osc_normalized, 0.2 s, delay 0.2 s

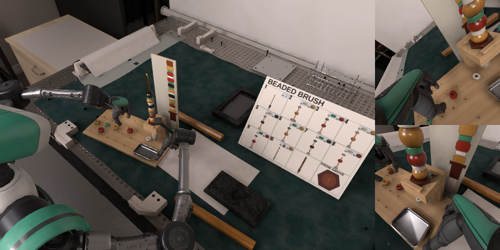R 578 -46 835, -39 37 -84, 87 44 -21, 89, tips 15 -12 123, 24 139 102, 6 43 74, -10 40 66, -21 39 59. L 555 154 887, 0 0 -100, -99 -13 0, 23, tips 15 -21 124, 15 -73 125, 6 -44 75, -10 -41 66, -22 -39 60. Base. Camera 116 -598 1706, 52 47 -72, 66 -75 -1

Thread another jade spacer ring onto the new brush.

[-0.001, 0.003, -0.023, 0.000, 0.000, 0.000, -0.85, 0.000, 0.000, 0.000, 0.000, 0.000, 0.000, 0.000, 0.000, 0.000, 0.000, 0.000, 0.000, 0.000, 0.000, 0.000, 0.000, 0.000, 0.000, 0.000, 0.000, 0.000, 0.52, 0.000, 0.000, 0.000, 0.000, 0.000, 0.000, 0.000, 0.000, 0.000, 0.000, 0.000, 0.000, 0.000, 0.000, 0.000, 0.000, 0.000, 0.000]
